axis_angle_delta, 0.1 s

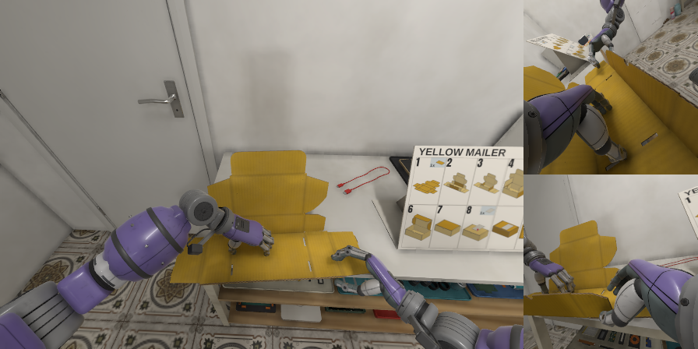R 403 -172 796, 23 80 -56, 92 0 39, 42, tips 15 19 124, 21 76 125, 4 75 125, -12 76 122. L 446 61 777, 7 0 -100, -8 100 -1, 77, tips 16 -1 124, 21 -93 125, 4 -93 125, -13 -92 122. Base. Camera 171 6 1315, 75 6 -66, 8 -100 0

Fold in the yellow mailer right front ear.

right position: 1.6 0.3 0.3; rotation: -0.01 -1.00 0.02 0.5; gripper: 4.2; thumb: 0.0 0.0 0.0; index: 0.0 0.0 0.0
left position: -0.5 0.3 -1.3; rotation: 0.14 0.82 0.55 1.2; gripper: 7.9; thumb: 1.4 0.2 0.0; index: 0.0 0.4 0.1; middle: 0.0 -0.1 0.0; ring: 0.0 0.0 0.0
base: 0.0 0.0 0.0
